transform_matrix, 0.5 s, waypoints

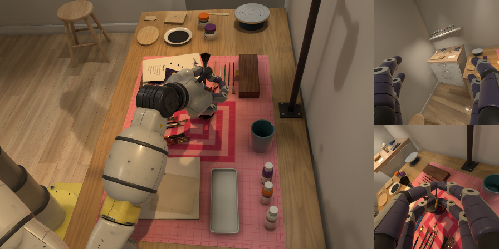R 832 -396 199, 76 33 -56, 11 -91 -39, 0, tips 29 -8 234, 29 12 234, -29 15 234, -29 -14 234. L 507 750 630, 99 -7 -14, -12 -91 -41, 202, tips 29 117 235, 29 -117 234, -29 -117 234, -29 117 234. Camera 376 -1075 992, 28 58 -77, 84 -53 -9
right matrix: 0.641 0.108 0.760 0.832 -0.235 -0.915 0.329 -0.396 0.731 -0.389 -0.561 0.199; gripper: 0.000; thumb: 0.029 -0.008 0.234; index: 0.029 0.012 0.234; middle: -0.029 0.015 0.234; ring: -0.029 -0.014 0.234
left matrix: 0.102 -0.120 0.988 0.507 -0.418 -0.906 -0.067 0.750 0.903 -0.406 -0.142 0.630; gripper: 0.202; thumb: 0.029 0.117 0.235; index: 0.029 -0.117 0.234; middle: -0.029 -0.117 0.234; ring: -0.029 0.117 0.234

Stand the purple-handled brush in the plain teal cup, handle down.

right matrix: 0.641 0.108 0.760 0.827 -0.234 -0.915 0.329 -0.408 0.731 -0.389 -0.561 0.248; thumb: 0.029 0.001 0.230; index: 0.029 0.001 0.229; middle: -0.029 0.002 0.229; ring: -0.029 0.000 0.229
